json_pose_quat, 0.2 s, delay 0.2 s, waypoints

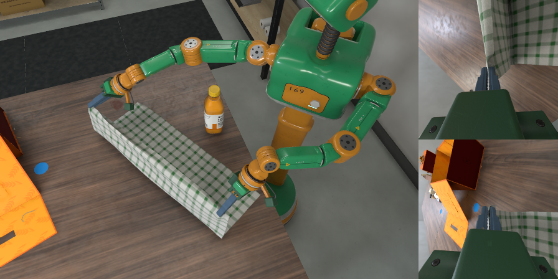R 376 -685 183, 43 -68 -59, -66 21 -72, 3. L 527 -97 181, 51 -30 -80, -77 25 -59, 2. Camera 797 -2 1043, -47 -23 -85, -44 90 0
{"right": {"position": [0.376, -0.685, 0.183], "rotation": [0.024, -0.435, 0.778, -0.452], "gripper": 0.003}, "left": {"position": [0.527, -0.097, 0.181], "rotation": [0.132, -0.543, 0.779, -0.284], "gripper": 0.002}}

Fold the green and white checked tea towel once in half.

{"right": {"position": [0.332, -0.671, 0.166], "rotation": [-0.022, -0.507, 0.793, -0.337], "gripper": 0.005}, "left": {"position": [0.485, -0.083, 0.163], "rotation": [0.090, -0.565, 0.793, -0.209]}}
